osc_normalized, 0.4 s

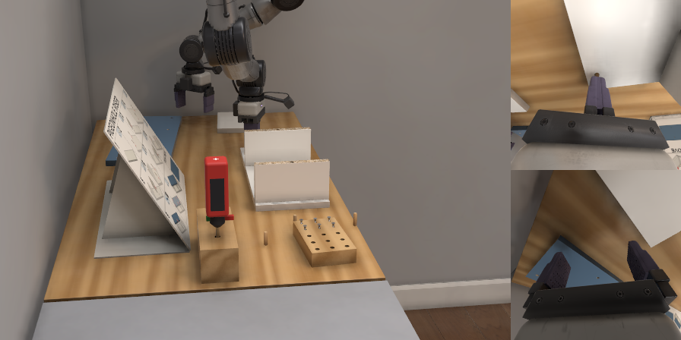R 447 -118 845, 0 0 -100, -99 -14 0, 94. L 137 -24 835, 0 0 -100, -44 90 0, 0. Base. Camera -1131 1452 1477, 61 -71 -36, -76 -65 -1

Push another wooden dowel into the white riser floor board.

[0.000, 0.000, 0.000, 0.000, 0.000, 0.000, -0.99, -0.013, 0.027, -0.103, 0.000, 0.000, 0.000, 1.00, 0.000, 0.000, 0.000]
